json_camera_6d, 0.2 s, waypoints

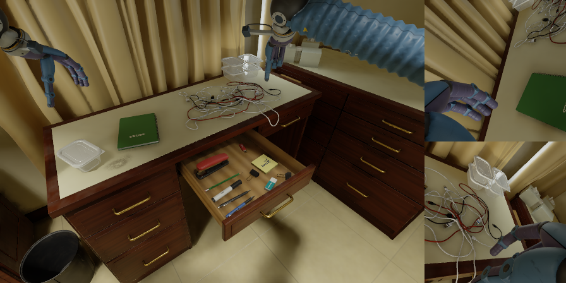R 191 -218 715, 3 77 63, 20 -63 75, 9, tips 23 42 145, 23 98 142, 7 35 80, -9 32 71. L -428 -146 637, 3 77 63, -20 63 -75, 116, tips 15 27 139, 23 -111 142, 6 -111 142, -11 -112 137. Camera 632, -3 -77 -64
{"right": {"position": [0.191, -0.218, 0.715], "rotation": [-0.979, -0.104, 0.174, 0.200, -0.627, 0.753], "gripper": 0.009, "thumb": [0.023, 0.042, 0.145], "index": [0.023, 0.098, 0.142], "middle": [0.007, 0.035, 0.080], "ring": [-0.009, 0.032, 0.071]}, "left": {"position": [-0.428, -0.146, 0.637], "rotation": [0.979, 0.104, -0.174, -0.200, 0.626, -0.753], "gripper": 0.116, "thumb": [0.015, 0.027, 0.139], "index": [0.023, -0.111, 0.142], "middle": [0.006, -0.111, 0.142], "ring": [-0.011, -0.112, 0.137]}}

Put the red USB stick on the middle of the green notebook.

{"right": {"position": [0.192, -0.217, 0.715], "rotation": [-0.979, -0.105, 0.174, 0.200, -0.627, 0.753], "gripper": 0.000, "thumb": [0.024, 0.051, 0.143], "index": [0.023, 0.099, 0.143], "middle": [0.006, 0.034, 0.080], "ring": [-0.009, 0.031, 0.072]}, "left": {"position": [-0.428, -0.146, 0.637], "rotation": [0.979, 0.105, -0.174, -0.201, 0.627, -0.753], "gripper": 0.116, "thumb": [0.015, 0.027, 0.139], "index": [0.023, -0.111, 0.142], "middle": [0.006, -0.111, 0.142], "ring": [-0.011, -0.112, 0.137]}}
